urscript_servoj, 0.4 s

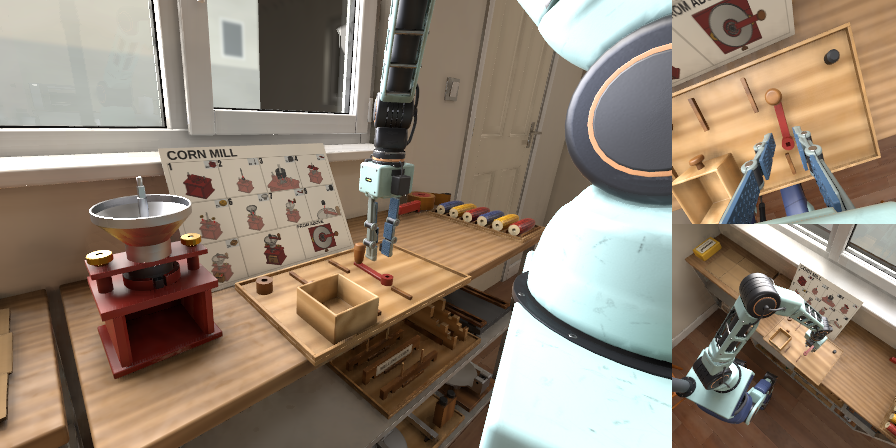R joints 27 39 -20 109 21 36 -38, 371 -317 79, 0 0 -100, -38 -92 0, 33. Torso joints 330. Base. Camera 101 312 358, 49 -81 -32, -84 -53 5
servoj([0.4765, 0.6757, -0.3418, 1.9108, 0.3710, 0.6196, -0.6598])
rq_move(194)
set_torso([0.330])
set_base([0.000, 0.000, 0.0000])

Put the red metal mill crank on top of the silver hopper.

servoj([0.4799, 0.6832, -0.3366, 1.9136, 0.3757, 0.6064, -0.6635])
